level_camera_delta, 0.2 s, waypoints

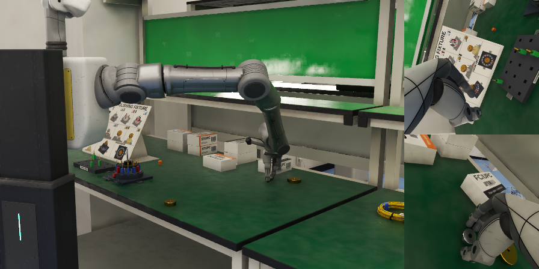R 273 498 1804, -4 100 1, 34 0 94, 40, tips 14 23 134, 25 79 136, 7 79 135, -11 44 72. L -606 334 2041, -13 86 49, -91 9 -40, 10, tips 15 -32 134, 17 -70 135, 7 -47 80, -11 -44 71. Base. Camera 515, 0 18 98, 100 0 0

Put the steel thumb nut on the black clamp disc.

R500501500500500500501t500499500i500500500m500500500r500500500 L500500500500500500499t500500500i500500500m500500500r500500500 B500500500
